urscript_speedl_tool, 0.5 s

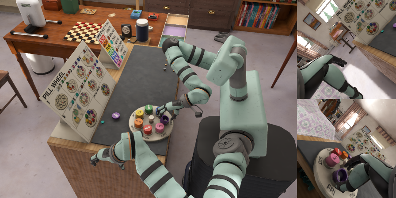R 90 822 683, -28 96 -1, -96 -28 0, 47, tips 13 10 104, 17 69 105, 3 69 105. L -132 731 392, 0 100 1, 97 0 -23, 81, tips 13 11 103, 18 -87 105, 3 -89 105. Camera 881, 1 72 70, 100 -1 0

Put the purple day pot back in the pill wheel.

speedl(in_tool([0.000, 0.000, 0.020, 0.00, 0.00, 0.00]), a=5) # right
rq_move(109) # right
set_thumb([0.000, 0.003, 0.000]) # right
set_index([-0.002, -0.003, 0.000]) # right
set_middle([0.000, -0.003, 0.000]) # right
speedl(in_tool([0.000, 0.000, 0.000, 0.00, 0.00, 0.00]), a=5) # left
rq_move(0) # left
set_thumb([0.000, 0.000, 0.000]) # left
set_index([0.000, 0.000, 0.000]) # left
set_middle([0.000, 0.000, 0.000]) # left
